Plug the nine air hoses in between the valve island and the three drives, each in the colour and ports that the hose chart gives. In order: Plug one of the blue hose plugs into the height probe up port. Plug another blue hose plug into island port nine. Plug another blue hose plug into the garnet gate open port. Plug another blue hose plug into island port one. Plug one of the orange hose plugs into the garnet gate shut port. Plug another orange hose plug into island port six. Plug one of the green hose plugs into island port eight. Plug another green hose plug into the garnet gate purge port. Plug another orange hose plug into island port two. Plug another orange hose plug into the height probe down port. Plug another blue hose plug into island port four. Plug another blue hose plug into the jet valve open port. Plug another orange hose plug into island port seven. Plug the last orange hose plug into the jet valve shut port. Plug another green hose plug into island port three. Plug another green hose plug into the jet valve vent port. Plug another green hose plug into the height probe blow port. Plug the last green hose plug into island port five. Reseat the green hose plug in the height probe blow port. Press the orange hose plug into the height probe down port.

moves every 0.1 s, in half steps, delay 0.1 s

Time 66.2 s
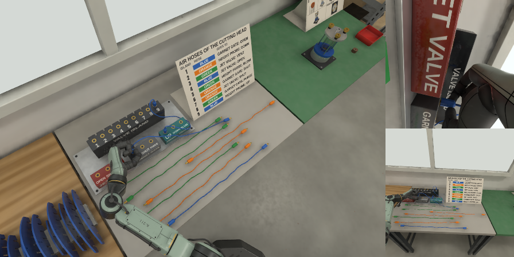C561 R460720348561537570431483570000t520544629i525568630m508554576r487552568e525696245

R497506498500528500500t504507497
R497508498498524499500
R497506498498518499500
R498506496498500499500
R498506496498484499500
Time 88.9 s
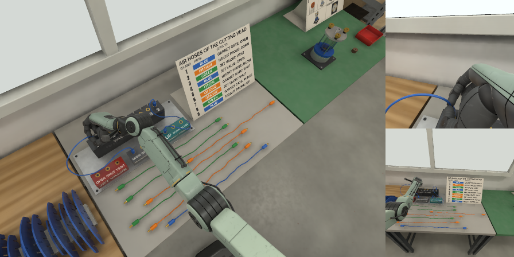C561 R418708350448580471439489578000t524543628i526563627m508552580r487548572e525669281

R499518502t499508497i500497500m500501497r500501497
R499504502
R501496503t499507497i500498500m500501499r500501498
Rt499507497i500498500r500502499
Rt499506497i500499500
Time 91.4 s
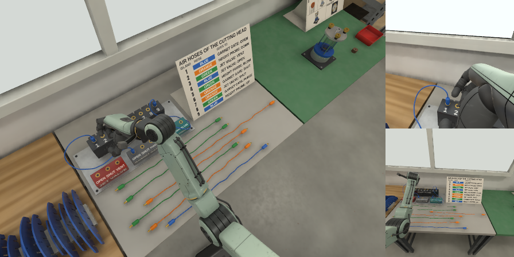C561 R443688334452583473441491580031t522521631i522591632m508553590r487548579e539692269

R581508441497500493500
R582510442498498492500
R585516446498498492500
R588524458497500493500
R590534474497500493500
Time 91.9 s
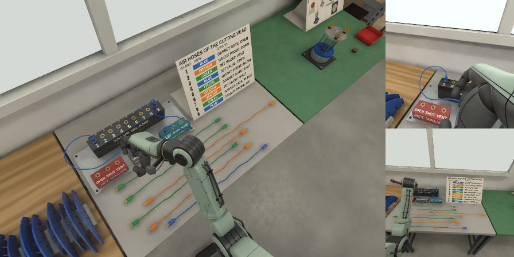C561 R464690320455586474442494581031t522521631i522591632m508553590r487548579e549702260

R588544494498500492500
R585552514498500492500
R578556528498500492500
R571558538500502493500
R569560544500502493500
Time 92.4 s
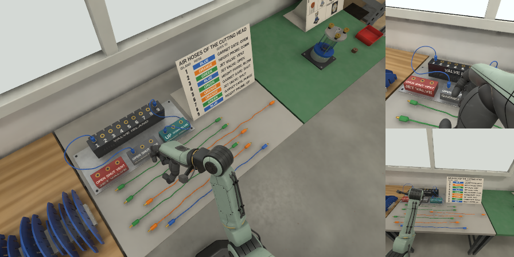C561 R490704321461588475443498582031t522521631i522591632m508553590r487548579e564710253

R569556549500502493500
R570554554
R568552556501502496500
R568542553502502494500
R562536547502502494500
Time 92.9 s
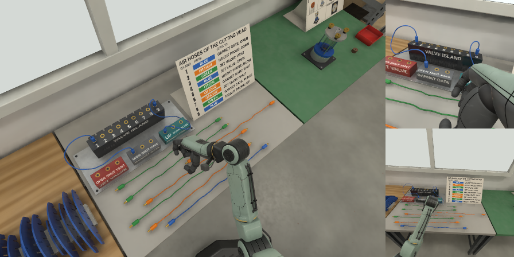C561 R508718334464590475444501583031t522521631i522591632m508553590r487548579e570710254

R546542536
R529550525
R514548512501502498500
R505538503
R500522500
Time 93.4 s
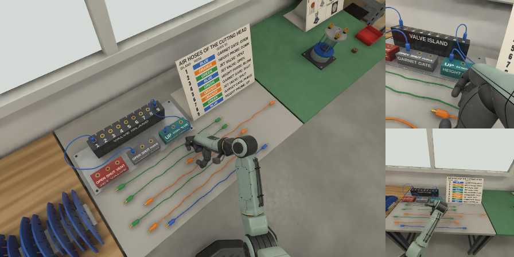C561 R519730343466591475445502583031t522521631i522591632m508553590r487548579e574710255

R500508500501500498500
hold
hold
R498502496t500502498i500498498
R496508495500498500500t501506498i501495498
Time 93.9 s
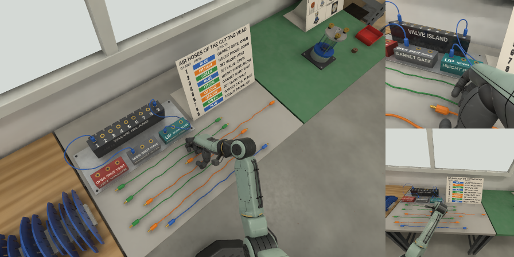C561 R519733342467591476445502584031t522522631i522590632m508553590r487548579e574711254

R492516494t500509498i501492499
R488522492t500510499i501490500
R490522493i501495500
R493516496t500506500i501495500
R498512496t500498500i500498500
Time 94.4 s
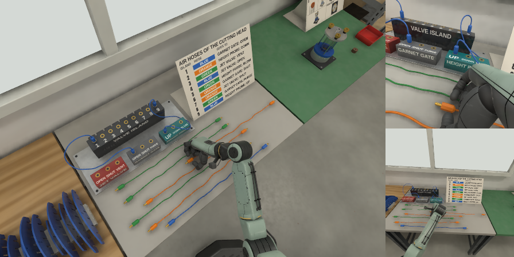C561 R517737341467591476445501583015t522533629i523580630m508553590r487548579e574711252

Rt501500498i501493498m500500497r500500498
Rt500497500i499501501m499500500r500500501
R499510494t500502500r500500501
Rt500504501i499503502m500500501
Rt500501500i500499501r500500499
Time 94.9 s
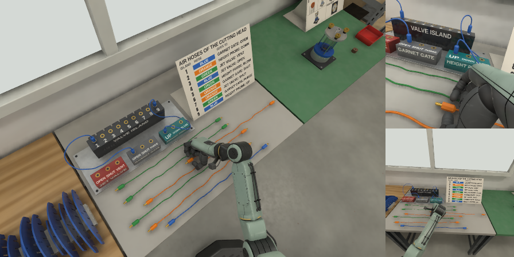C561 R517737341466591477445501583013t522534629i523579629m508552590r487548580e574712252

Rt500503499i500496500m500500497r500500497
Rt500501500i500498501m500500501r499500500
Rt500504500i500502501m500500501r500500501
hold
Rt500503500
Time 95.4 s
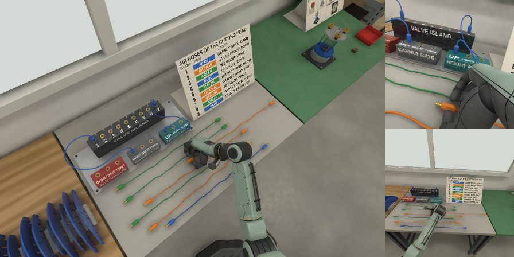C561 R517737341466591477445501583009t522537629i524578629m508552589r486548579e574712252

Rt500502500i499502502
hold
Rt500502500
hold
hold
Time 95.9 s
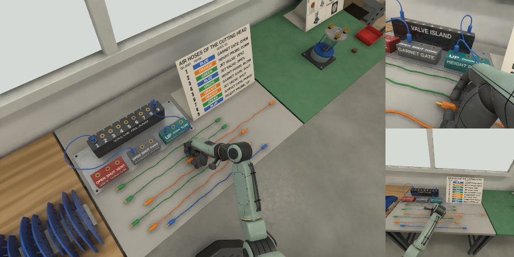C561 R517737341466591477445501583007t522540629i523579629m508552590r487548580e574712252

hold
hold
hold
Rt500496500
Rt500499499i500499501m500500499r500500499
Rt500498500i500500502m499500500r500500501
